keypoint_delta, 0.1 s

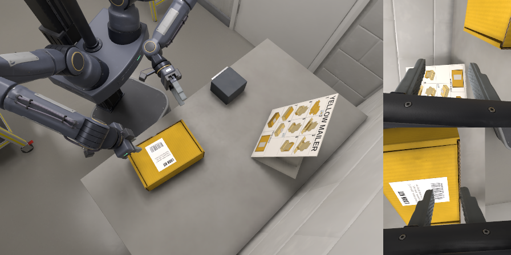R -204 812 277, 29 94 18, -53 0 85, 37. L -36 784 444, 51 26 -82, -14 96 23, 60. Base. Camera 964, 0 92 39, 100 0 0

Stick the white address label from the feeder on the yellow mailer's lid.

R450469487512500481486500521 L508487519501499501500499501 B500500500
